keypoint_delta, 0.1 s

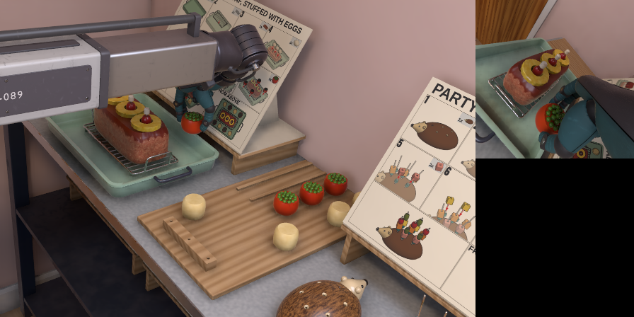R -23 618 1156, 4 100 4, -77 0 64, 44, tips 16 18 121, 24 77 123, 6 76 123, -8 29 64, -17 31 56. Base. Camera 731, 6 52 85, 99 -12 0

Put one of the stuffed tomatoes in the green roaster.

R476502537487501510507500488t500516496i499494500m500488497r500500500l501500501 B500500500
